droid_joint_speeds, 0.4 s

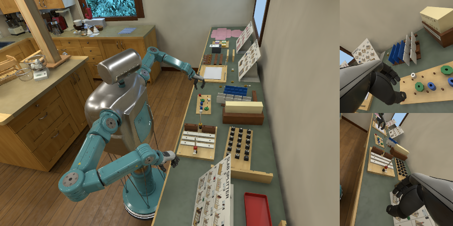R joints 39 86 -33 133 92 -56 -6, 360 -276 1074, 0 0 -100, 64 77 -1, 33, tips 15 23 124, 21 71 125, 4 71 125. L joints 51 101 -68 107 57 -42 59, 392 579 1002, 1 0 -100, -86 -52 -1, 31, tips 15 -23 124, 21 -69 125, 4 -70 126. Torso joints 371. Base. Camera 586 -816 1893, -25 73 -63, 96 25 -9

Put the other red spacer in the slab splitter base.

[0.00, 0.00, 0.00, 0.00, 0.00, 0.00, 0.00, 0.66, 0.000, 0.000, 0.000, 0.000, 0.000, 0.000, 0.000, 0.000, 0.000, -0.18, -0.26, -0.18, -0.68, 0.05, 0.43, -0.14, 0.68, 0.000, 0.000, 0.000, 0.000, 0.000, 0.000, 0.000, 0.000, 0.000, 0.000, 0.000, 0.000, 0.000]
